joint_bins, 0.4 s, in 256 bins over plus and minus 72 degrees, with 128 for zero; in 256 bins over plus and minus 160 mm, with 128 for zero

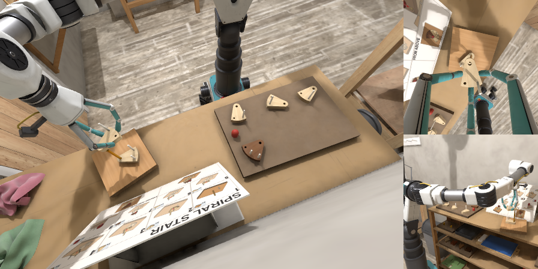R joints 107 70 -85 71 -87 106 -6, 552 -496 161, -1 9 -100, -99 -14 0, 41, tips 0 -28 198, 24 14 199, -21 13 198. Torso joints 261. Base. Camera 828 -222 621, -44 -2 -90, 16 98 -10

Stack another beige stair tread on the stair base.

127 129 128 129 128 126 128 37 128 128 128 128 128 128 128 128 128 128 128 128 128
